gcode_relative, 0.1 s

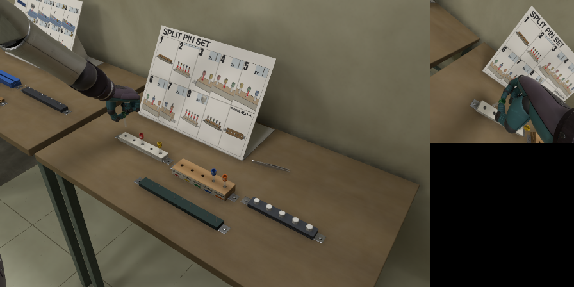R 573 467 86, 6 2 -100, 96 26 6, 2, tips 18 34 106, 19 57 108, 6 43 67, -9 40 60, -21 39 54. Base. Camera 181 -442 725, 50 62 -61, 78 -63 0

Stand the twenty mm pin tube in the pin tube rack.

G91 G1 X4.9 Y-22.0 Z0.3 A0.0 B0.0 C0.0 S0.0
